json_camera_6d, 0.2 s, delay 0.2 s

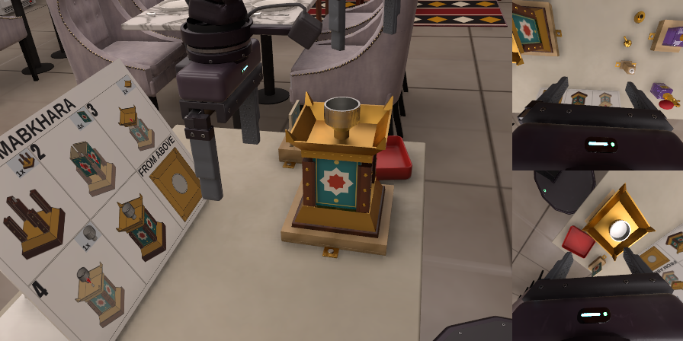R 164 -208 740, 8 85 53, -83 35 -43, 96. L -26 -13 547, 8 85 53, -32 52 -79, 110. Camera 1296, -8 -85 -53
{"right": {"position": [0.164, -0.208, 0.740], "rotation": [0.552, 0.405, -0.729, -0.830, 0.348, -0.435], "gripper": 0.096}, "left": {"position": [-0.026, -0.013, 0.547], "rotation": [0.943, 0.109, -0.315, -0.324, 0.522, -0.789], "gripper": 0.110}}

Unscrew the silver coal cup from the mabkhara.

{"right": {"position": [0.152, -0.189, 0.734], "rotation": [0.360, 0.468, -0.807, -0.930, 0.247, -0.272], "gripper": 0.092}, "left": {"position": [-0.026, -0.013, 0.547], "rotation": [0.943, 0.109, -0.315, -0.324, 0.521, -0.790], "gripper": 0.110}}
